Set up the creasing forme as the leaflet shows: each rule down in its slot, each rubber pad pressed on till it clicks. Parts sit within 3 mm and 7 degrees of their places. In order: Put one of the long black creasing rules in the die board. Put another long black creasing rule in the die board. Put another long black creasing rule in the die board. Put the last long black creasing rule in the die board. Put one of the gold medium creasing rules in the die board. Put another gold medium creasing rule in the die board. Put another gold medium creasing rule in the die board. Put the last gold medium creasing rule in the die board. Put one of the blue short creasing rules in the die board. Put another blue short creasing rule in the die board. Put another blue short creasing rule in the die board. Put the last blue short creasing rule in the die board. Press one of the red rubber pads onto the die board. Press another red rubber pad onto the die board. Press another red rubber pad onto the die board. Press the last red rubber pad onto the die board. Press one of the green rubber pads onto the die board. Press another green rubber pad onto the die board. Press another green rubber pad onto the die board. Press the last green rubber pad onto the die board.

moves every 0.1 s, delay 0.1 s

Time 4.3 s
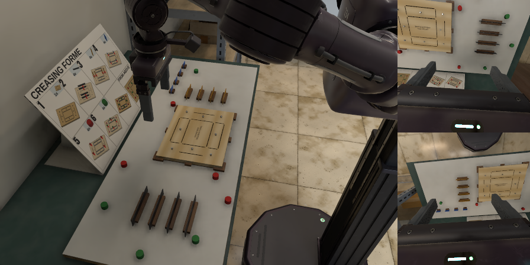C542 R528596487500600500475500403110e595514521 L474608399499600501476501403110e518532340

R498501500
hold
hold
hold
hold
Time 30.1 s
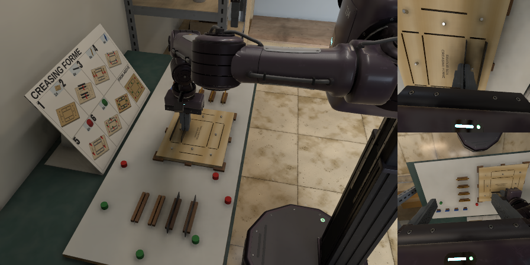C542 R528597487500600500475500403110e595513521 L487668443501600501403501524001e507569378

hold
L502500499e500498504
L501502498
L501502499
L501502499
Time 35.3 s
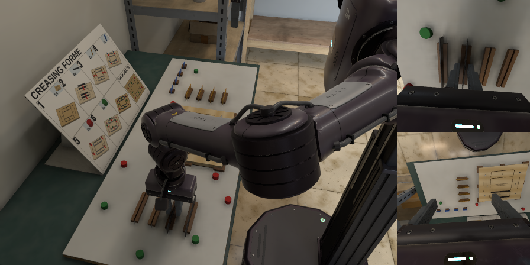C542 R528597487500600500475500403110e595514521 L481671368501600501403501524015e520565317

hold
L501499500
hold
hold
hold
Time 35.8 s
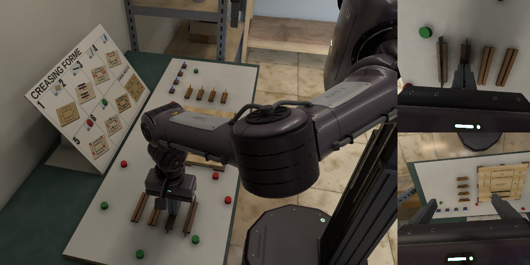C542 R528597487500600500475500403110e595514521 L480671368501600501403501524001e520564317

hold
L502494500
L502488500
L503483502
L504480507
L506481517
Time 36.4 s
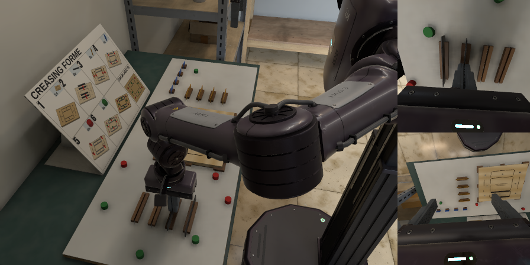C542 R528597487500600500475500403110e595514521 L481667368502600501403501524001e521563316

L509485526e491492513
L511491532500500500500
L513496535
L514499537
L513499538
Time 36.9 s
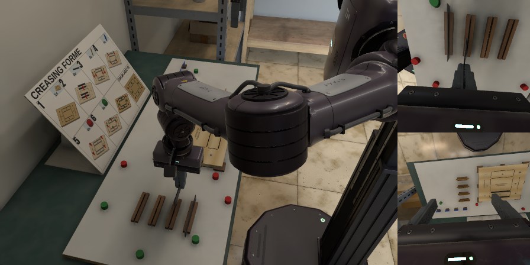C542 R528597487500600500475500403110e595514521 L486660383501600501403501524001e517560323

L514500537e485500529
L514500537
L515499537
L515499537
L514500536
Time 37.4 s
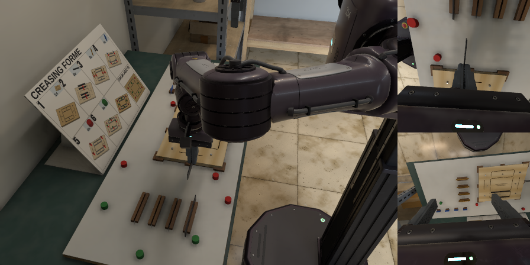C542 R528597487500600500475500403110e595513521 L493661404501600501403501524001e509561338

L514501535e492502533
L514500535
L515499535
L514500534
L511502531
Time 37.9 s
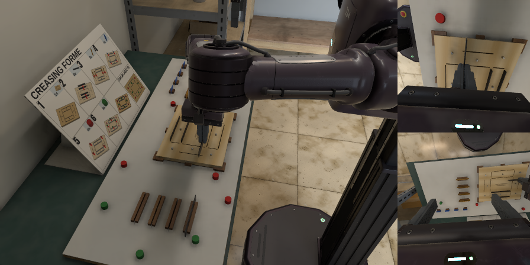C542 R528597487500600500475500403110e595513521 L501661424501600501403501524001e505563356

L509505525
L508507520
L506507514
L505505509
L503504504
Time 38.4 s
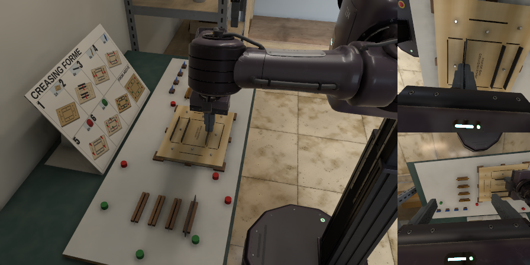C542 R528597487500600500475500403110e595513521 L506664437502600501403501524001e505567370

L502503500e500499503
L501503499
L500502499
hold
hold
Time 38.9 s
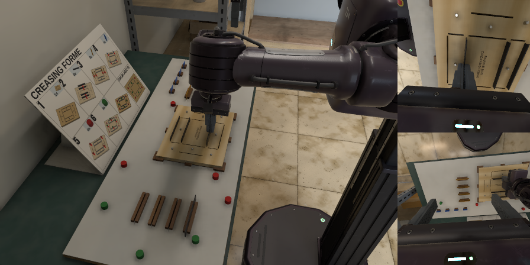C542 R528597487500600500475500403110e595513521 L507666439501600501403501524001e506567372

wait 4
L501500499
L502500499
hold
L501500499
L501501499
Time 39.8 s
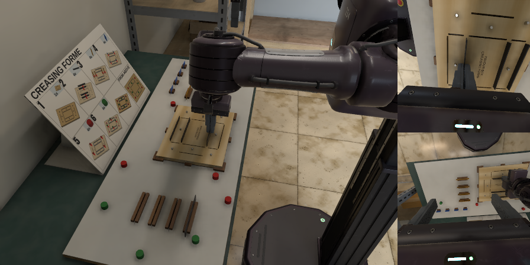C542 R528597487500600500475500403110e595513521 L507667439501600501403501524001e506567371

L501502499
L501502499
L501501499
L501501499
hold
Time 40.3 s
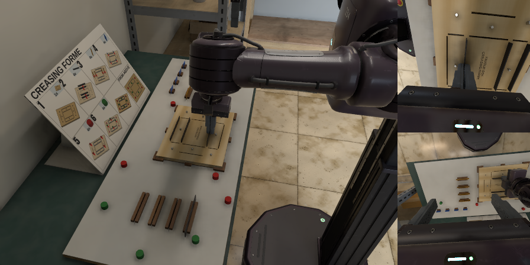C542 R528597487500600500475500403110e595513521 L507668439501600501403501524001e506568372

hold
hold
L501501499
L501503499
L501503498
L501503498
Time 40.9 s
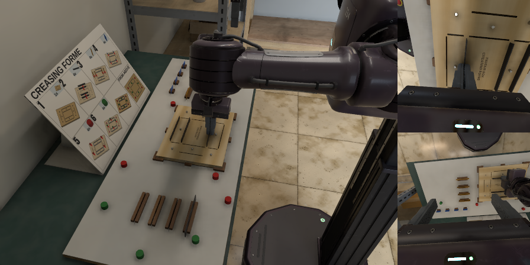C542 R528597487500600500475500403110e595513521 L507669439501600501403501524001e506569372

L501503499
L501503499
hold
hold
L502499499500500500514
L502498499500500500508
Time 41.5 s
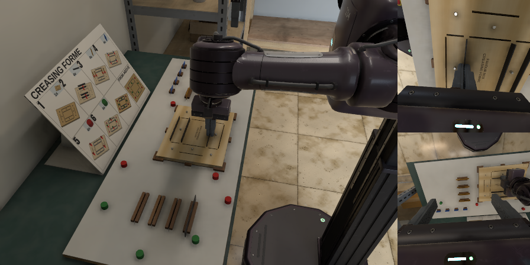C542 R528597487500600500475500403110e595513521 L507670439501600501403501524001e506570372

hold
hold
hold
hold
hold
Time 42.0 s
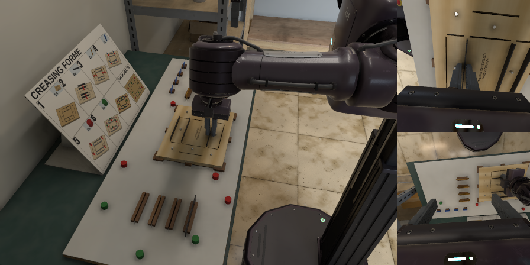C542 R528597487500600500475500403110e595513521 L507670439501600501403501524008e506569372

L501495498
L501491498500500500507
L501487497
L500484493
L497484482
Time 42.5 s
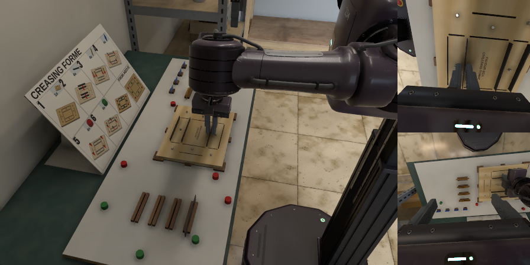C542 R528597487500600500475500403110e595513521 L507667438501600501403501524014e506568371

L495486471
L494491463e501490467
L494496460
L493498460
L492500460
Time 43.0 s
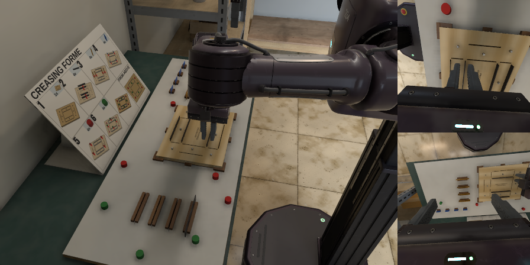C542 R528597487500600500475500403110e595514521 L504661423501600501403501524015e506563355

L492501460
L492500459
L492499459e512495467
L492499460
L493500460
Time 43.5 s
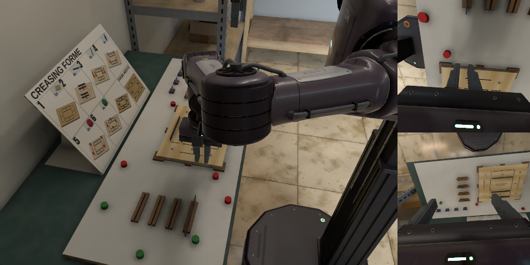C542 R528597487500600500475500403110e595514521 L499661400501600501403501524015e511561334

L494500459
L493500460
L493501460e518499474
L494505461
L494509465
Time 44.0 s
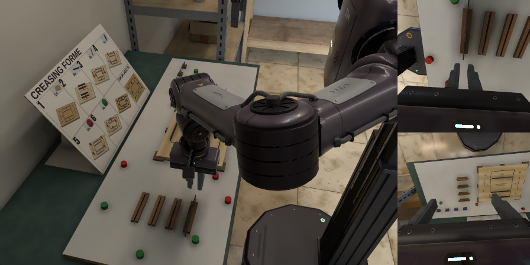C542 R528597487500600500475500403110e595513521 L494661378501600501403501524015e521561317

L496511473
L497509483
L499508492
L501507498
L502506501
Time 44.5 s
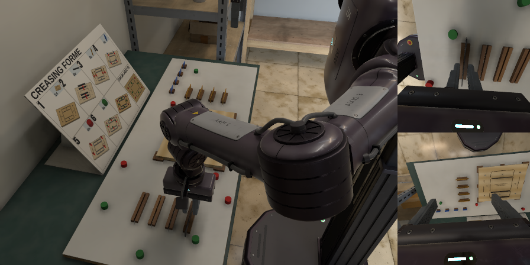C542 R528597487500600500475500403110e595513521 L491667365501600501403501524015e526564310

L502505501
L501504500
L500503500e499507501
L501503500
L501502500
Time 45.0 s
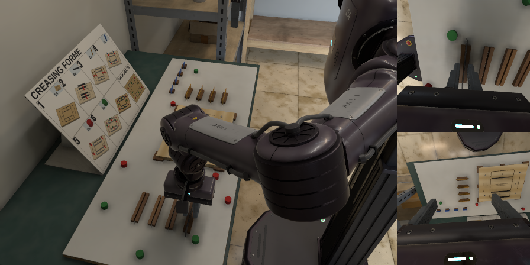C542 R528597487500600500475500403110e595514521 L491670365501600501403501524015e526566310

hold
L501500501
hold
L501499500500500500485
hold
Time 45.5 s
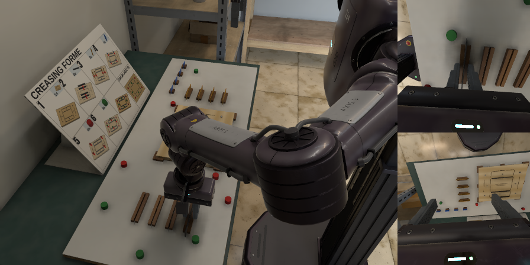C542 R528597487500600500475500403110e595514521 L491671365501600501403501524015e526566310

hold
hold
hold
hold
hold
hold
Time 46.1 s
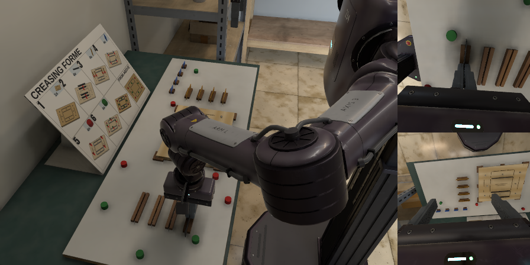C542 R528597487500600500475500403110e595514521 L491671365501600501403501524001e526566310

hold
hold
L502500502
hold
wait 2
L501495500
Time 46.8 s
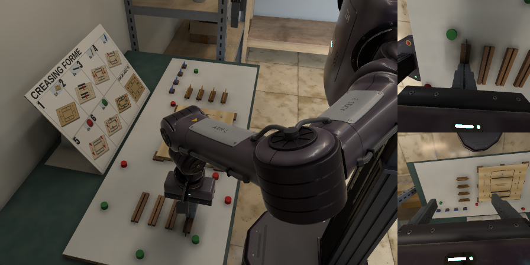C542 R528597487500600500475500403110e595514521 L491671366501600501403501524001e526566310

L502489500
L502483502
L504480507
L506482517
L509486527
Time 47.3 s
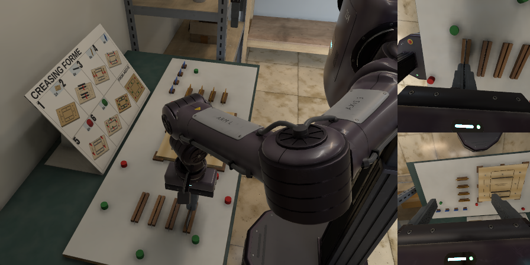C542 R528597487500600500475500403110e595514521 L492664368501600501403501524001e527565309

L511491534
L513495537
L514498537e480497526
L513500536
L513501535
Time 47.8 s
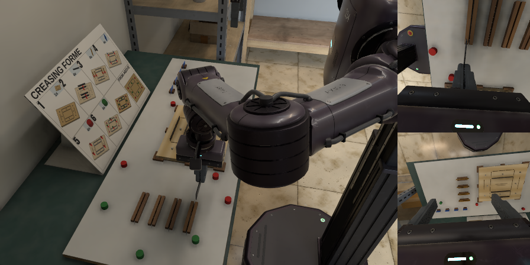C542 R528597487500600500475500403110e595514521 L499660387501600501403501524001e518563320

L513501535
L513500536
L514500536
L513499536e488502534
Re497498499 L513499536
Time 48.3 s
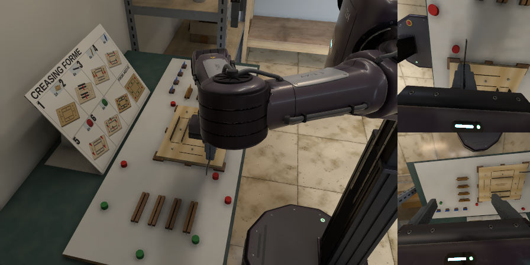C542 R528597487500600500475500403110e595514521 L506661407501600500403501524001e509565337

L513499536
L513500535
L512501533
L510502531
L508505526
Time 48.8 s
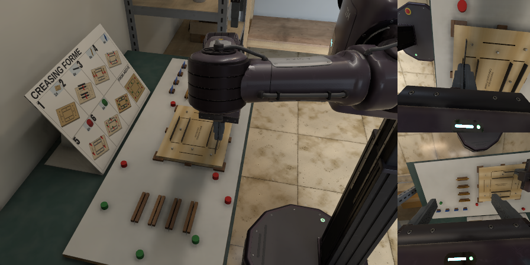C542 R528597487500600500475500403110e595513521 L513662427501600500403501524001e505566357

L506507521
L505507515
L504505510
L503504504
L502503501
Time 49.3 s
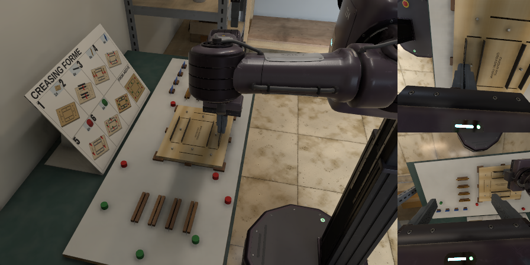C542 R528597487500600500475500403110e595513521 L516665437501600500403501524001e505569369

L500502499
L500502499
hold
hold
hold
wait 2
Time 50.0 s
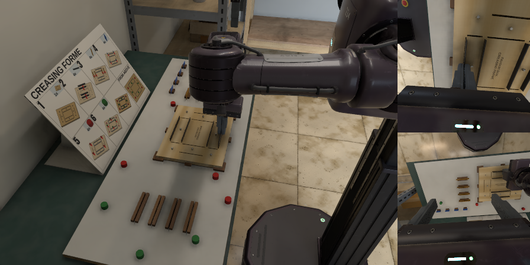C542 R528597487500600500475500403110e595513521 L515667437501600501403501524001e505570370

hold
hold
L500499498
hold
L501499498
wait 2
L501500498
hold
L502500498
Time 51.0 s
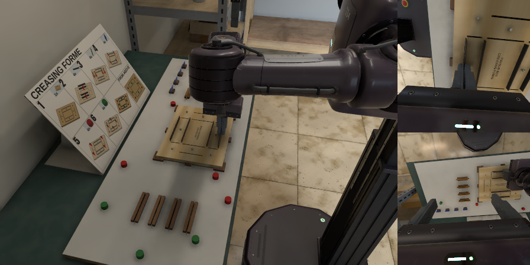C542 R528597487500600500475500403110e595513521 L515667436501600501403501524001e505570369

hold
L502500499
hold
L501501499
L501501499
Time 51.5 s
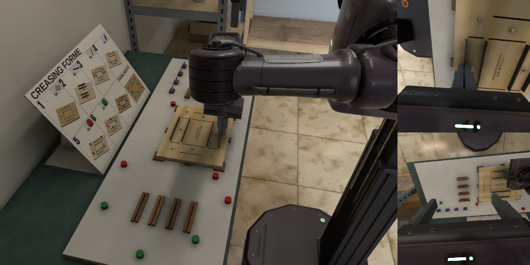C542 R528597487500600500475500403110e595513521 L516667436501600501403501524001e505571369

L501501499
L501502499
hold
L502502498
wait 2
L502501499
L501500499
hold
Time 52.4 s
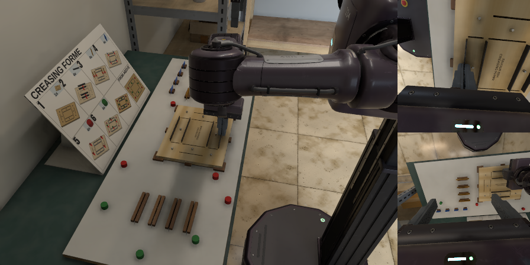C542 R528597487500600500475500403110e595513521 L516667436501600501403501524001e505571369

hold
L501500498
hold
L501501498
L501502498
hold
L502502499
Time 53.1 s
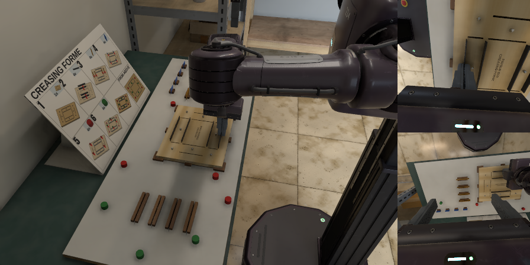C542 R528597487500600500475500403110e595513521 L516668436501600501403501524001e505571369

hold
hold
hold
L502502499
L502503499
L501504499
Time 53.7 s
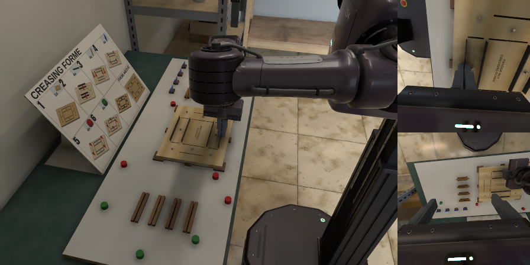C542 R528597487500600500475500403110e595513521 L516669436501600501403501524001e505572369

L501504499
L501503499
L501503499
L501504499
hold
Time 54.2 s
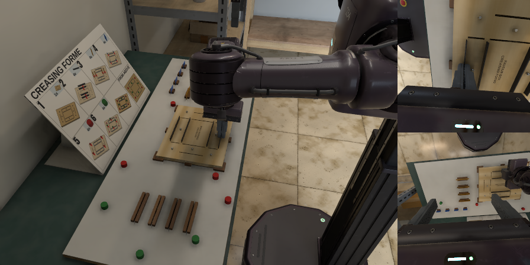C542 R528597487500600500475500403110e595513521 L516670436501600501403501524001e506573370

hold
L501502498500500500515
L501501498500500500508
hold
hold
L501500499
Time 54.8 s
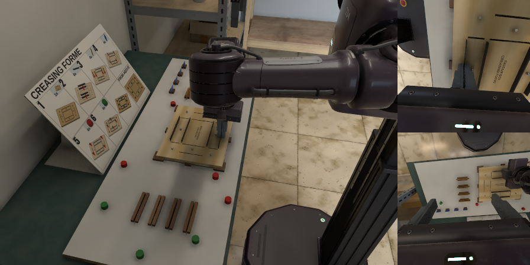C542 R528597487500600500475500403110e595513521 L516670436501600501403501524007e506573369

L501499499
L501496499e500495502
L501491499500500500524
L500485497
L500481493
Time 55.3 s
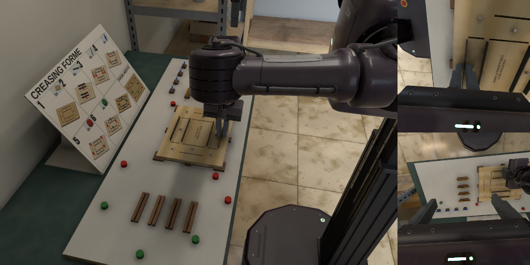C542 R528597487500600500475500403110e595513521 L516669436501600501403501524008e506571370

L499478483e499483482
L499478471e500474473
L499480462
L500483458
L500486456e509481459
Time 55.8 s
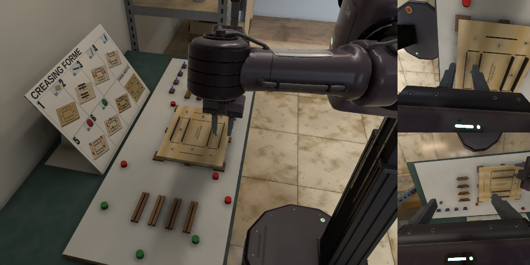C542 R528597487500600500475500403110e595513521 L515657425501600501403501524032e505561357

L499486456e513476460
L500488456
L501490456
L501491455e522496455
L500491454
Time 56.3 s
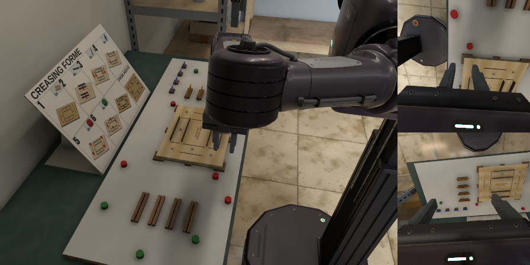C542 R528597487500600500475500403110e595513521 L514651400501600501403501524032e513554332

L500492454
L501494455
L500496456e533507463
L500497460
L501499469
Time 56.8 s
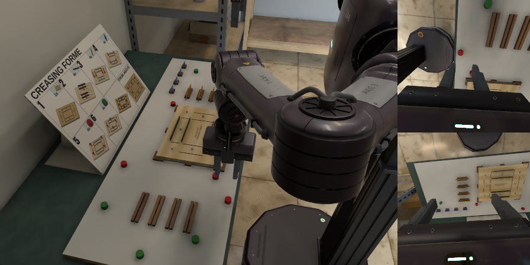C542 R528597487500600500475500403110e595514521 L513647375501600501403501524032e530556307

L501500478
L500499489
hold
hold
hold
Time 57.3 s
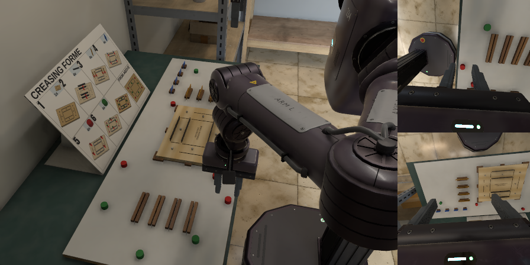C542 R528597487500600500475500403110e595513521 L513647365501600501403501524032e540559299

hold
hold
hold
L502499501
hold
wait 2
